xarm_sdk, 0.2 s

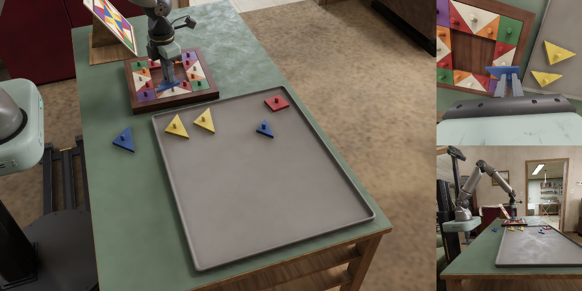R 518 45 98, 1 0 -100, 29 -96 0, 11. Base. Camera 394 -947 800, 18 68 -71, 95 -30 -5
arm.set_servo_cartesian([517.8, 44.7, 98.3, 179.9, -0.3, 16.9])
arm.set_gripper_position(84)
base.move(0.0, 0.0, 0.0)

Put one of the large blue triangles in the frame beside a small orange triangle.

arm.set_servo_cartesian([514.2, 65.2, 98.2, 179.9, -0.3, 25.5])
arm.set_gripper_position(0)
base.move(0.0, -0.1, 0.0)
